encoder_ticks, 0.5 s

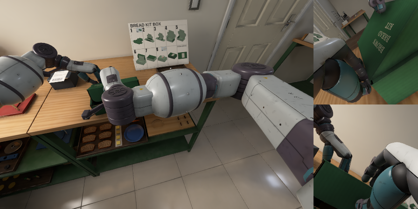R joints 107 29 -89 129 0 -93 88, 695 75 985, 63 8 -78, 77 9 63, 40, tips 21 28 153, 30 88 155, 6 88 154. L joints 100 40 -63 69 121 -73 -70, 845 173 901, 1 -29 -96, -1 96 -29, 0, tips 21 -54 152, 30 -65 154, 7 -63 153. Torso joints 374. Base. Camera 232 -18 1323, 67 -16 -73, -23 -97 0
3266,2382,1039,3514,2052,989,3044,40,21,28,153,30,88,155,6,88,154,3188,2508,1327,2836,3419,1213,1246,0,21,-54,152,30,-65,154,7,-63,153,374,0,0,2048

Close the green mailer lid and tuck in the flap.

3255,2380,1034,3513,2047,983,3045,31,21,34,152,30,84,154,6,86,153,3187,2509,1327,2838,3419,1213,1245,0,25,-78,141,29,-47,146,6,-58,150,374,0,0,2048
